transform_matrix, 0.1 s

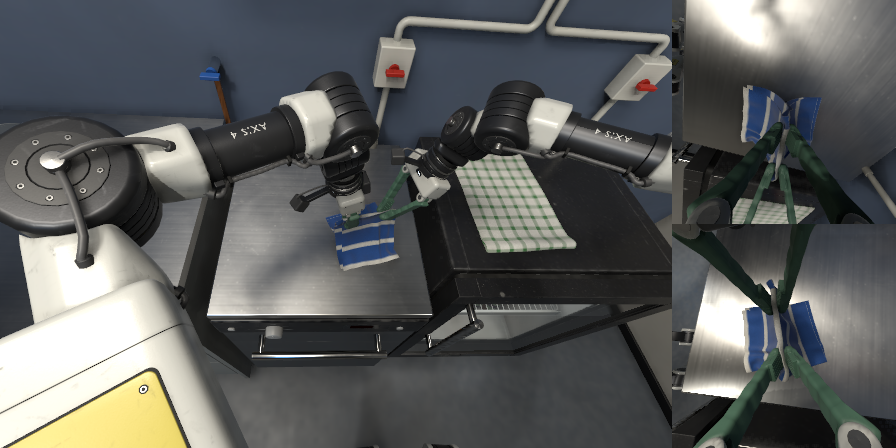R 665 85 930, -6 42 -90, 96 27 7, 3. L 640 171 932, 12 -18 -98, 96 27 7, 3. Camera 259 252 1498, 54 -7 -84, -2 -100 7
right matrix: -0.268 0.962 -0.056 0.665 0.866 0.266 0.424 0.085 0.423 0.065 -0.904 0.930; gripper: 0.003
left matrix: -0.246 0.961 0.124 0.640 0.947 0.265 -0.180 0.171 -0.206 0.073 -0.976 0.932; gripper: 0.003

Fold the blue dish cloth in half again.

right matrix: -0.276 0.960 -0.040 0.672 0.866 0.266 0.424 0.088 0.418 0.082 -0.905 0.945; gripper: 0.000
left matrix: -0.242 0.960 0.141 0.648 0.949 0.265 -0.172 0.172 -0.202 0.092 -0.975 0.947; gripper: 0.000
